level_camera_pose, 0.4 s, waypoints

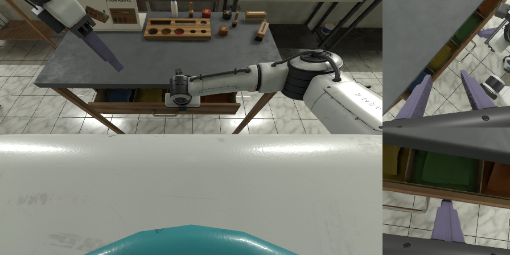R -32 539 340, 0 95 33, 100 0 0, 0. L -248 277 351, 13 98 15, 76 0 -65, 60. Base. Head 0 66. Camera 1255, 0 91 41, 100 0 0
R492635335500595533600500500000 L438569338513598515576500435060 B500500500 E500500

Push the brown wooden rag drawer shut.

R492635345500592540600500500000
